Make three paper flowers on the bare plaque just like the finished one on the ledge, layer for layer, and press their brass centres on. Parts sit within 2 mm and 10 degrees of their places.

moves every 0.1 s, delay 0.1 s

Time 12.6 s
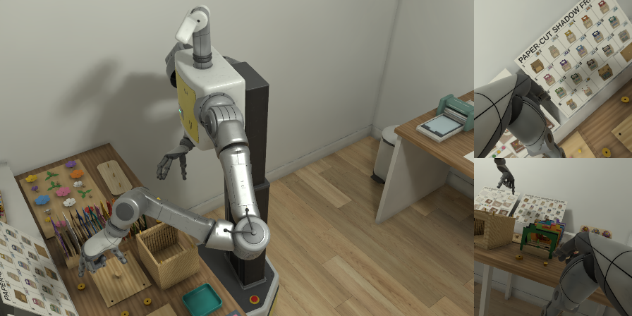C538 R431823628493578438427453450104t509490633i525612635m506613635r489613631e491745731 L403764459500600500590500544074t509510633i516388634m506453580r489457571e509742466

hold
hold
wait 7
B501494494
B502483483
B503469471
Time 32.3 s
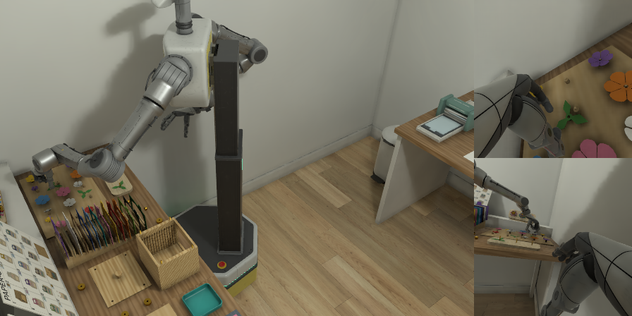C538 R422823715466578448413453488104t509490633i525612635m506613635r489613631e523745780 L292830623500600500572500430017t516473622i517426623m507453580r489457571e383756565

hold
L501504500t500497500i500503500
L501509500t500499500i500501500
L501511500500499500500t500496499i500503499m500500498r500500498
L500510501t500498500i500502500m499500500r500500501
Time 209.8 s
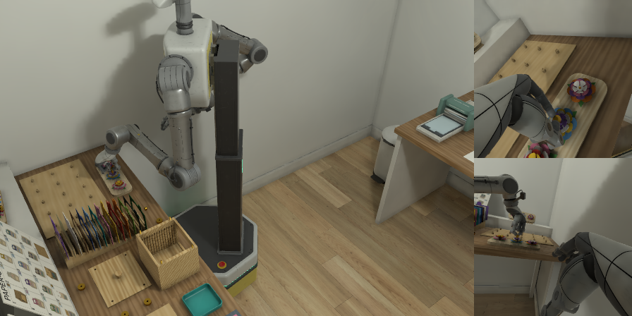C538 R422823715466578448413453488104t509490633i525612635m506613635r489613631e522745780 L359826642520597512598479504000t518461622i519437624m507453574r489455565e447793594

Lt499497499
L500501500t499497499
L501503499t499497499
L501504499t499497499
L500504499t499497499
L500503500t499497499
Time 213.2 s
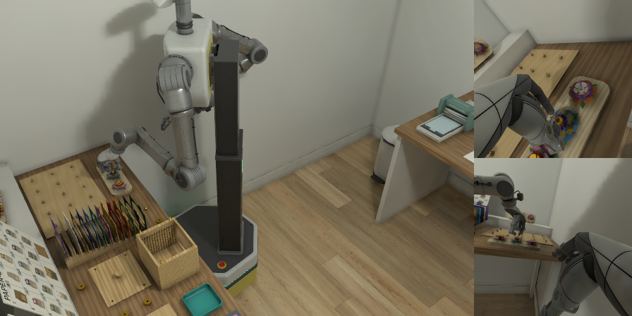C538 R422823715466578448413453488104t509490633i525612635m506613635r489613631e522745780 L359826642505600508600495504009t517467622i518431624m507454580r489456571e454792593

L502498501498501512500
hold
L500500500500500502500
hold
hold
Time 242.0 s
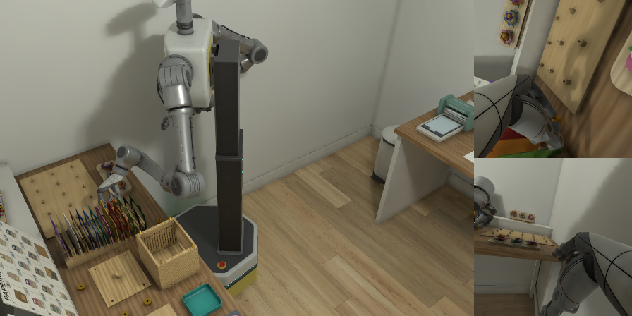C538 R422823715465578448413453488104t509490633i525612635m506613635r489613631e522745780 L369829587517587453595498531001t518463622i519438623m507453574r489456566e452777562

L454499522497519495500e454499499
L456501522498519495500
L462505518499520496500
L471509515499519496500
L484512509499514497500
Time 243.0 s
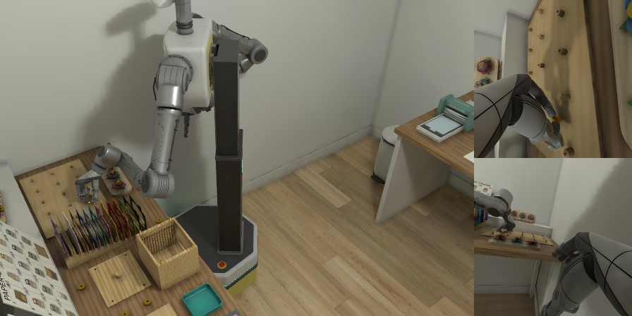C538 R422823715466578448413453488104t509490633i525612635m506613635r489613631e523745780 L342834599501582442598486483001t518463622i519438623m507453574r489456566e426776562

L501500500
hold
Lt500497499i500502500
Lt500499500i500501500
Lt500501500i500499500
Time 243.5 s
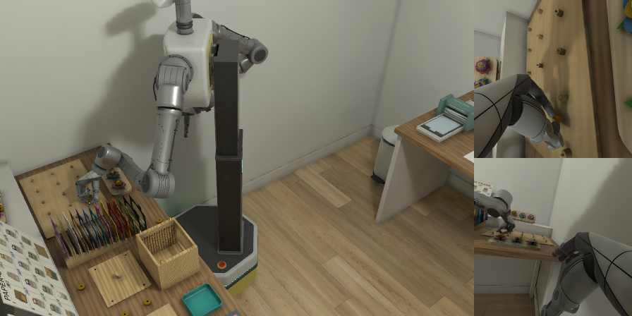C538 R422823715466578448413453488104t509490633i525612635m506613635r489613631e522745780 L342834599501582443597486483001t518463622i519438624m507453574r489456566e427776562

hold
Lt500501500i500499500
Lt500502500i500499500
Lt499503500i499497500
Lt499507500i499492500m500500502r500500502
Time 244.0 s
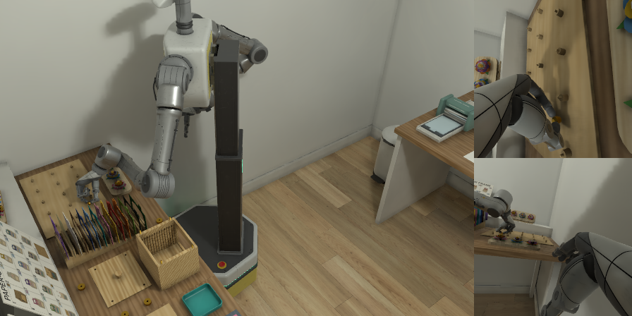C538 R422823715466578448413453488104t509490633i525612635m506613635r489613631e522745780 L342834599502582443598486483003t517464622i519436624m507453574r489456566e427776562

Lt499505500r500501503
Lm500501504r500501504
Lm500500504r500501503
Lm500499504r500500502
hold
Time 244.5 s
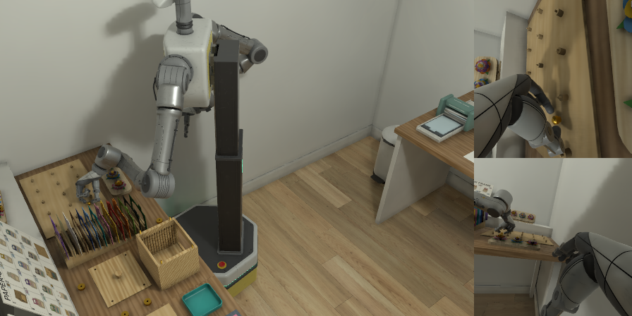C538 R422823715466578448413453488104t509490633i525612635m506613635r489613631e522745780 L342834599502582443598486483013t516470622i518428624m507454578r489457570e427776562

L500499500r500500501
hold
hold
L500498500
L500493500
L500487500
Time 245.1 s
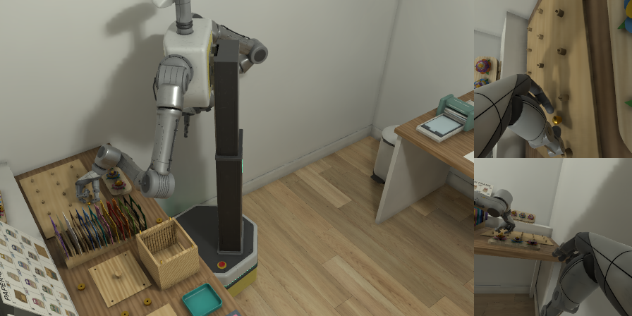C538 R422823715466578448413453488104t509490633i525612635m506613635r489613631e522745780 L342834599502582443598486483013t516470622i518428624m507453580r489457571e427776562

L500482501
L500481502e495496495
L500486501
hold
hold
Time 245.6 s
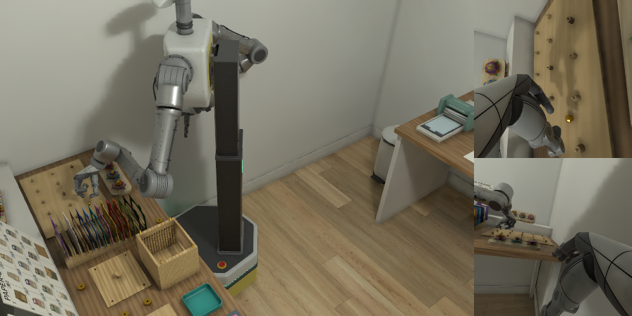C538 R422823715466578448413453488104t509490633i525612635m506613635r489613631e522745780 L342827599501582443598486483013t516470622i518428624m507453580r489457571e425775560

hold
L501499500505497501500
L501498499511495502500
L501498497515493502500
L501499496517492503500
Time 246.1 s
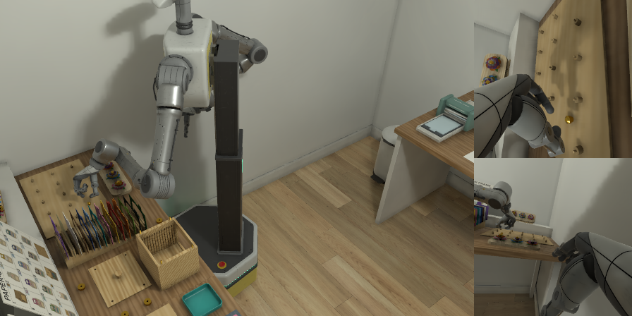C538 R422823715466578448413453488104t509490633i525612635m506613635r489613631e522745780 L342826599503587451598489486013t516470622i518428624m507453580r489457571e427774560

L501499497518492503500
L502500497518492503500
L501500497517492503500
L501500497517491504500e519497496
L501500497517491504500
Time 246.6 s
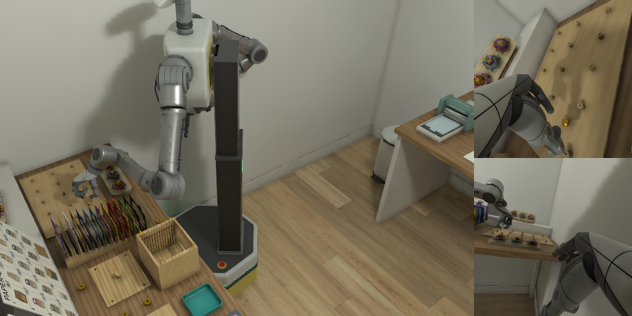C538 R422823715466578448413453488104t509490633i525612635m506613635r489613631e522745780 L342827599503598481600496498013t516470622i518428624m507453580r489457571e437773557

L502501497517492503500
L501503497513495502500
L500504498507497502500
L499503499503498501500
hold
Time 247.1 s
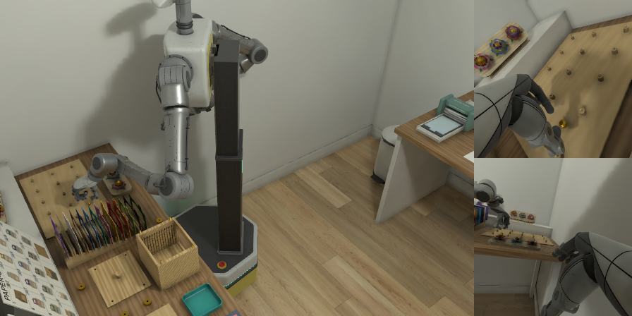C538 R422823715466578448413453488104t509490633i525612635m506613635r489613631e522745780 L343829598500600503600500509013t516470622i518428624m507453580r489457571e444773556

hold
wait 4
L501499501
hold
hold
hold
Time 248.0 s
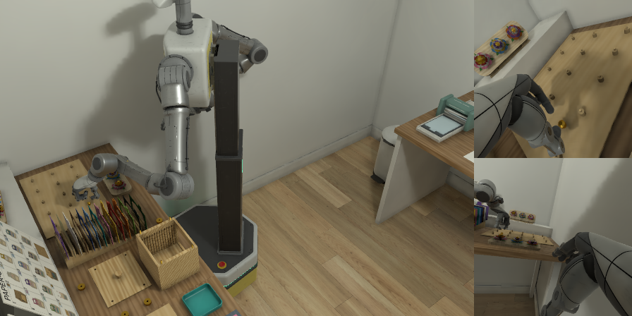C538 R422823715466578448413453488104t509490633i525612635m506613635r489613631e522745780 L343829598500600503600500509013t516470622i518428624m507453580r489457571e445773556

L500504500500501500500
L500509500
L500511501500502500500
L500510502
L500508502
L500507501
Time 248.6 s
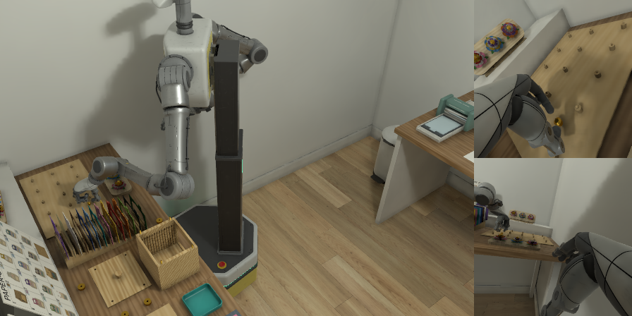C538 R422823715466578448413453488104t509490633i525612635m506613635r489613631e522745780 L343833599500600503600500507013t516470622i518428624m507453580r489457571e445774557

L500504500
hold
hold
Lt500498500i500502500
Lt501495500i501505500
hold
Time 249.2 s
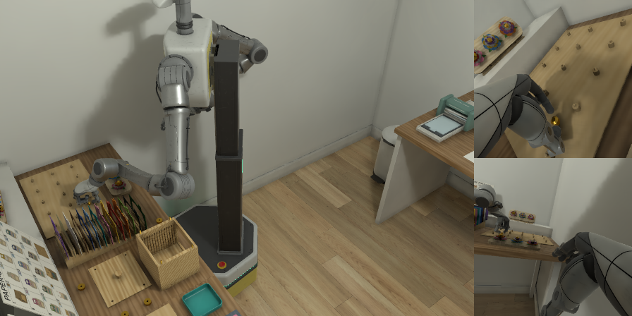C538 R422823715466578448413453488104t509490633i525612635m506613635r489613631e522745780 L342835599500600503600500507012t516469622i518429624m507453580r489457571e445774558

Lt501495500i501505500
Lt501495500i500505500
Lt501495500i500505500
Lt501495500i500505500
Lt500499500i500501500
Lt500497499i500503498m500500499r500500499
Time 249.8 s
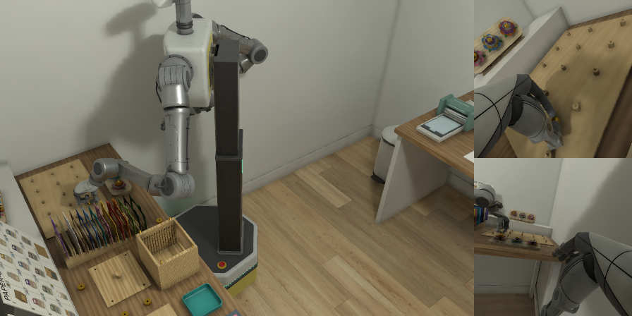C538 R422823715466578448413453488104t509490633i525612635m506613635r489613631e522745780 L342834599500600503600500507001t518462623i519437625m507453580r489457571e445774558

Lm500500497r500500497
Lt500496499i501504498m500500496
L500499500r500500497
L501496501m500500497r500499497
L501492501
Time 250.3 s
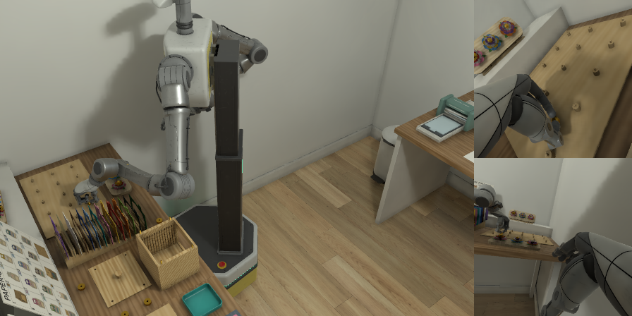C538 R422823715466578448413453488104t509490633i525612635m506613635r489613631e522745780 L342834599500600503600500507000t518461623i519437624m507453576r489457568e445774558

L501491500
L500494500
L500497500
hold
hold
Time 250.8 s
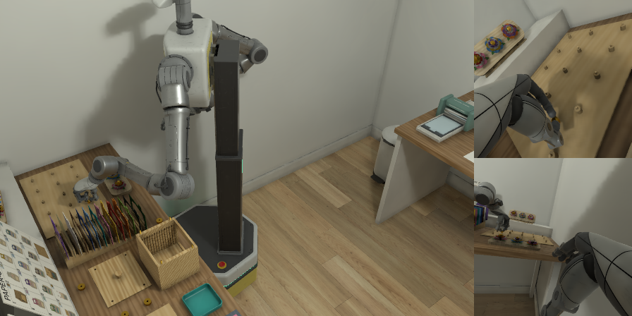C538 R422823715466578448413453488104t509490633i525612635m506613635r489613631e522745780 L343831599500600503600500507000t518461623i519437624m507453574r489456566e445774557

L501491501500502500500
L501483505500504501500
L502478518501507501500
L504479534501510502500
L505481546501512502500
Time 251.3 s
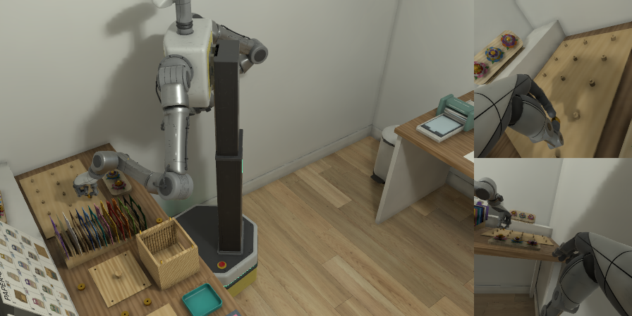C538 R422823715466578448413453488104t509490633i525612635m506613635r489613631e522745780 L343825604499600504600501500000t518461623i519437624m507453574r489456566e444772555

L506486553501513502500e485508509
L505492556502513502500e483511513
L505497555501513502500
L504500556502513502500
L504501557502513502500
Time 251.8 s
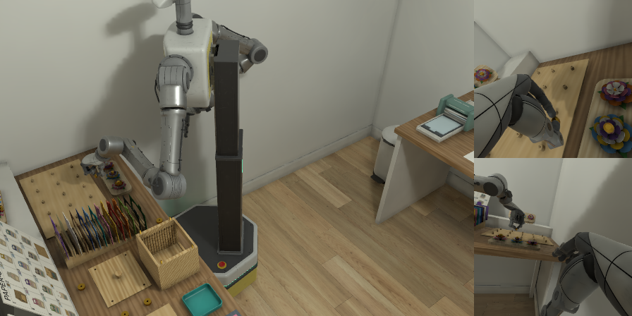C538 R422823715466578448413453488104t509490633i525612635m506613635r489613631e522745780 L346820630496600505597505477000t518461623i519437624m507453574r489456566e437777561

L505502556502512502500
L507502553502512502500
L507504546502512502500e486508518
L506506536502511502500e488505512
L503509520501507502500e494502506
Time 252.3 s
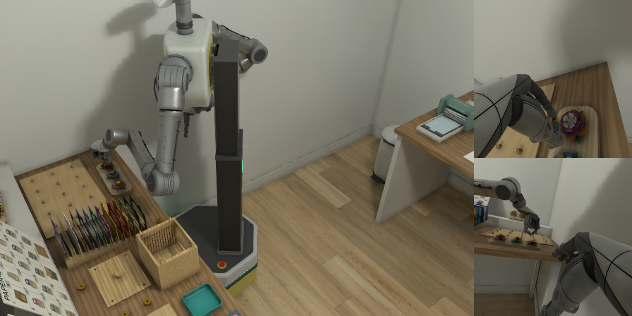C538 R422823715466578448413453488104t509490633i525612635m506613635r489613631e522745780 L348822657494599509590509457000t518461623i519437624m507453574r489456566e429784573

L501511506e501501502
L500508499e502500500
Le502500499
hold
hold
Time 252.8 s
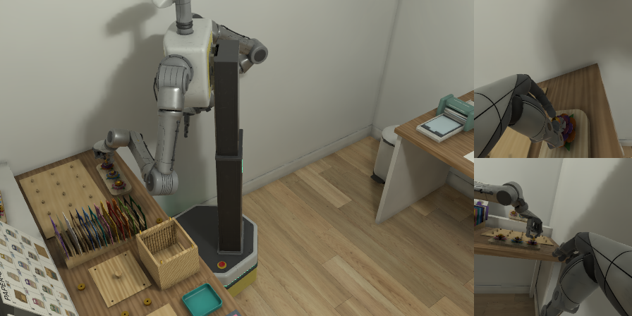C538 R422823715466578448413453488104t509490633i525612635m506613635r489613631e522745780 L348825660493599510588511454000t518461623i519437624m507453574r489456566e428785575

hold
hold
hold
L500499499
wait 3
L500502499500501500500
L499504499
L499506498500501500500
L500506499
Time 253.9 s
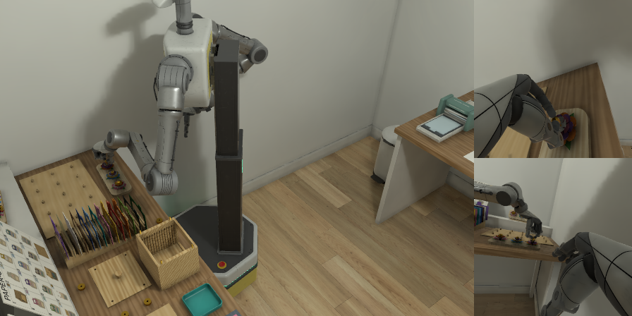C538 R422823715466578448413453488104t509490633i525612635m506613635r489613631e522745780 L348826660493599510588511453000t518461623i519437624m507453574r489456566e428784575

L501505499
hold
L501503499
hold
hold
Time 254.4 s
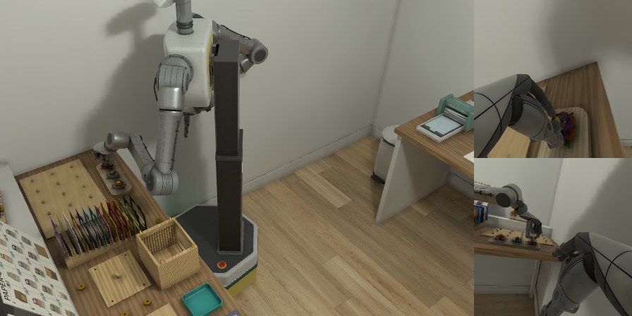C538 R422823715466578448413453488104t509490633i525612635m506613635r489613631e522745780 L348827660493599510587511453000t518461622i519437624m507453574r489456566e428784574

L500497500
L500493499
L500490499
L500491499
L500494500
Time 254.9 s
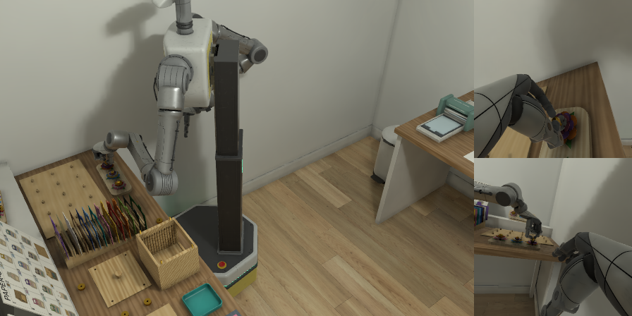C538 R422823715466578448413453488104t509490633i525612635m506613635r489613631e522745780 L348826659493599510587511453000t518461623i519437624m507453574r489456566e428784574

hold
hold
hold
L500502500
L500505501
L500508501
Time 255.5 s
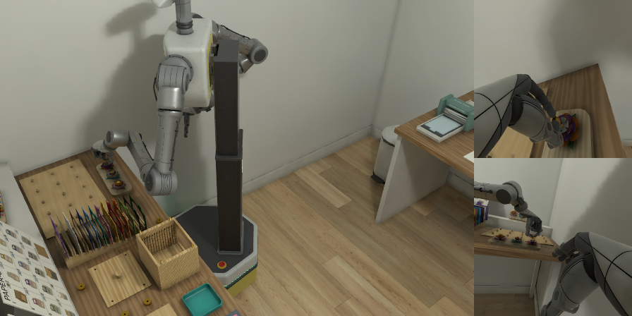C538 R422823715466578448413453488104t509490633i525612635m506613635r489613631e522745780 L348825659493599510587511453000t518461623i519437624m507453574r489456566e427784574

L501508500
L501506500
hold
hold
hold
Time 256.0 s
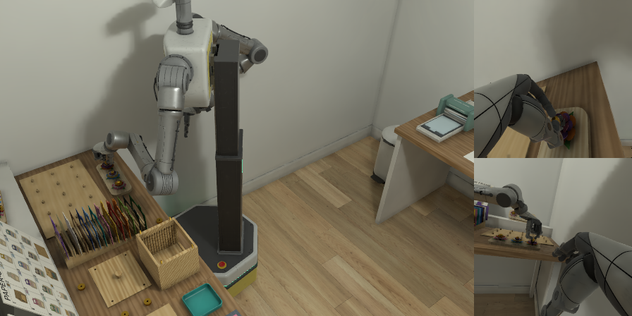C538 R422823715466578448413453488104t509490633i525612635m506613635r489613631e522745780 L348828660493599510587511453000t518461622i519437624m507453574r489456566e428784575

L500501499
L500502500
L500504500
L500506500
hold
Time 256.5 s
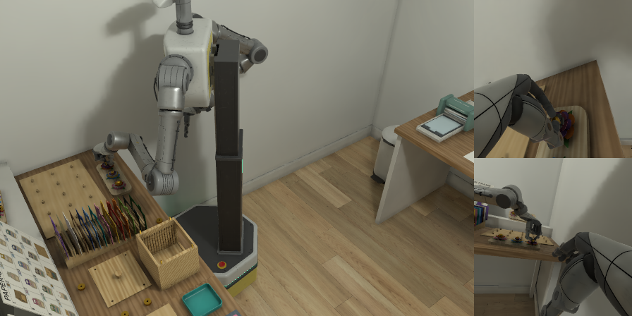C538 R422823715466578448413453488104t509490633i525612635m506613635r489613631e522745780 L348828660493599510587511453000t518461622i519437624m507453574r489456566e429785575

hold
L500505500
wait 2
L500502500
L500499500
L499498500
L499497500
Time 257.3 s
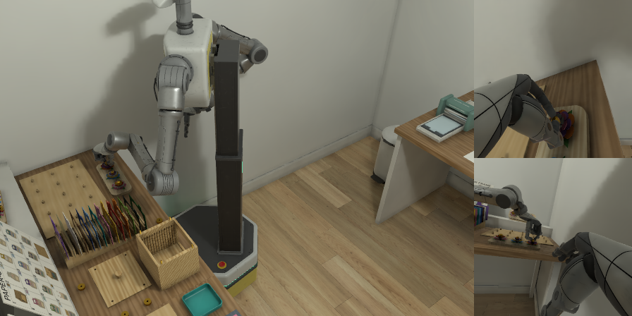C538 R422823715466578448413453488104t509490633i525612635m506613635r489613631e522745780 L348828660493599510587511453000t518461622i519437624m507453574r489456566e429785575

hold
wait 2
L501498500
L501497500
L500497500
Lt501496498i500503499m500500499r500500499
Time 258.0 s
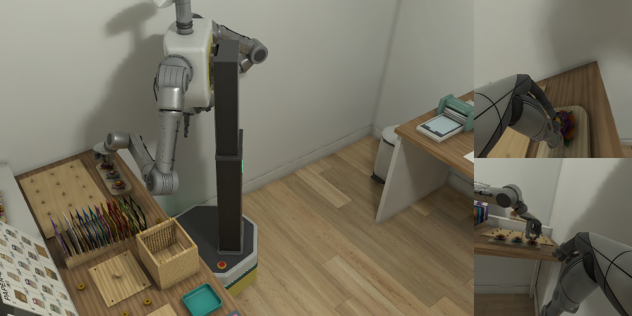C538 R422823715466578448413453488104t509490633i525612635m506613635r489613631e522745780 L348828660493599510587511453000t518461623i519437624m507453574r489456566e428785575

L500499500
hold
hold
L500501500
L500503500
L500503500
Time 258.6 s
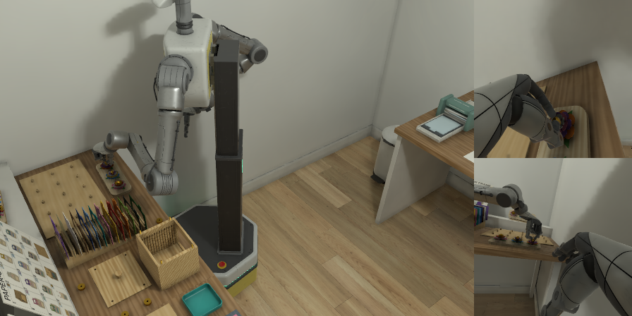C538 R422823715466578448413453488104t509490633i525612635m506613635r489613631e522745780 L348828660493599510587511453000t518461622i519437624m507453573r489456565e428785575

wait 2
Lt500498500i500502500
Lt500501500i500501500
Li500499500
hold
Lt500502500i500498500
Li500498500
Lt499505500i499494500
Lt499508500i499492499m500500503r500501503
Lt498511500i498490499m500500505r500501505
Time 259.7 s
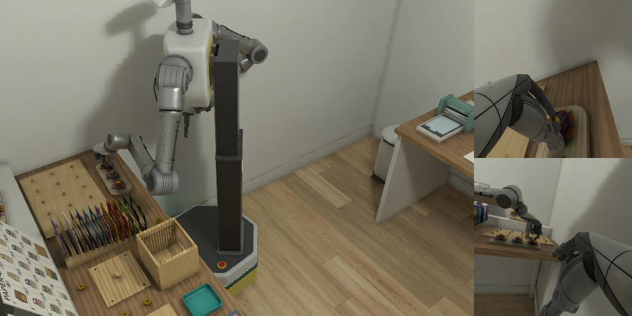C538 R422823715466578448413453488104t509490633i525612635m506613635r489613631e522745780 L348828660493599510587511453004t517464622i519434624m507453573r489456565e428785575

Lt498511500i499491500m499500505
Lm499500504r500500503
hold
Li500499500m500500501r500500501
hold
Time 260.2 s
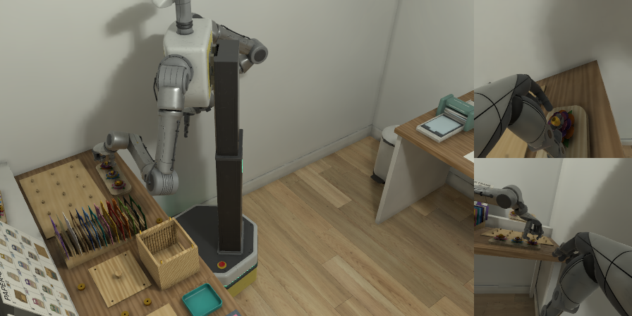C538 R422823715466578448413453488104t509490633i525612635m506613635r489613631e522745780 L348828660493599510587511453024t515477622i517422624m506453580r489457571e428785575

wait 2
L501497500
L501491500
L503486494
L506484483498500498500
L510479472497500497500
L512472464496500497500
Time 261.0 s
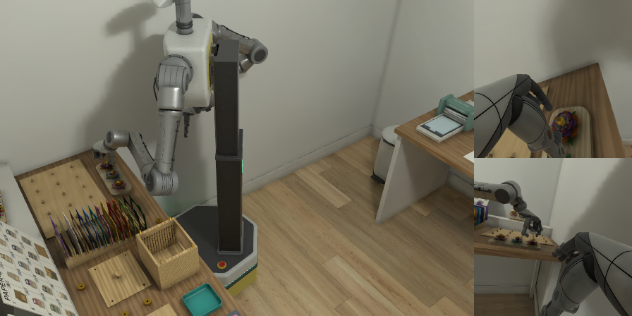C538 R422823715466578448413453488104t509490633i525612635m506613635r489613631e522745780 L349824657494599509588510453024t515477622i517422624m506453580r489457571e428783572

L514467460496500497500
L514466461496500497500
L512470467496500497500
L509478475496500497500e496477476
L505487485e495485485
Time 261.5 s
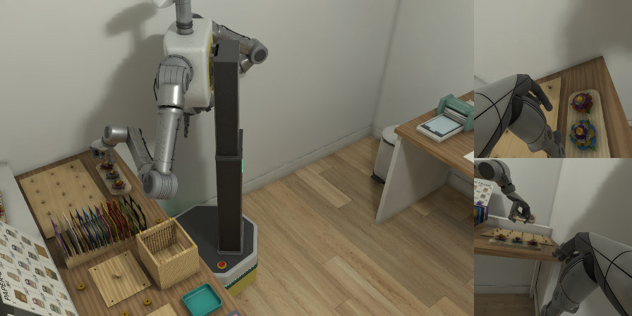C538 R422823715466578448413453488104t509490633i525612635m506613635r489613631e522745780 L355808638498600503588503452024t515477622i517422624m506453580r489457571e430771555

L502494494e496492493
Le498498499
hold
hold
L500500500
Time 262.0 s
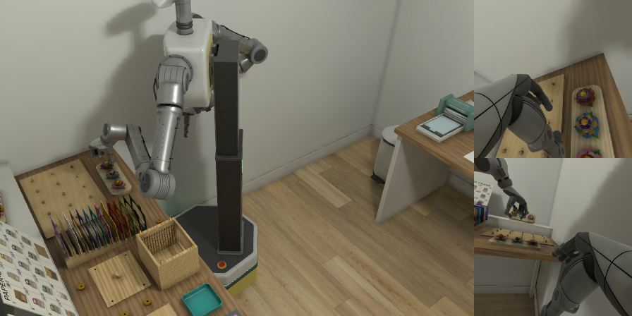C538 R422823715466578448413453488104t509490633i525612635m506613635r489613631e522745780 L357805634500600501588501452024t515477622i517422624m506453580r489457571e429767551

hold
hold
hold
hold
hold
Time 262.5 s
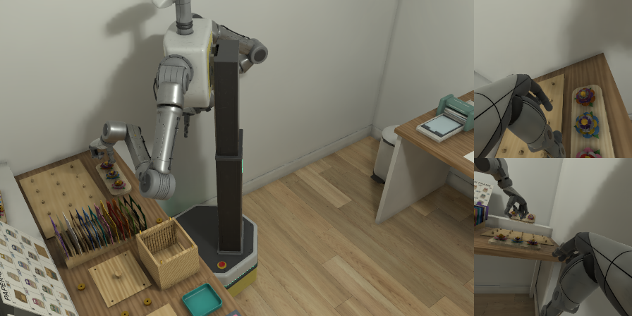C538 R422823715466578448413453488104t509490633i525612635m506613635r489613631e522745780 L357805634500600501588500452024t515477622i517422624m506453580r489457571e429767551

hold
hold
hold
hold
hold
